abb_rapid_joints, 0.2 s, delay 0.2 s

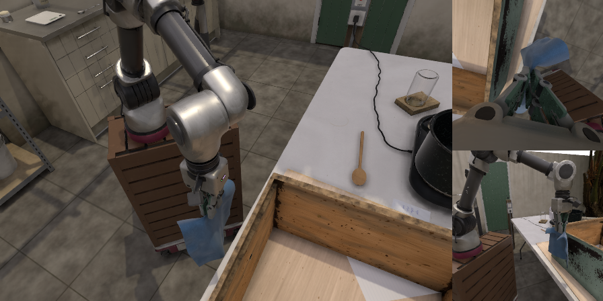R joints -20 24 92 0 64 63, 816 50 1043, 0 0 -100, -68 -73 0, 5. Camera 1189 17 1591, -69 15 -71, 28 96 -7
MoveAbsJ [-20.2,24.1,92.1,0.0,63.8,63.4], vmax, fine, tool0;
g_MoveTo 4.8;

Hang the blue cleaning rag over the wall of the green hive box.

MoveAbsJ [-20.6,27.1,87.0,0.0,65.8,63.8], vmax, fine, tool0;
g_MoveTo 0.0;
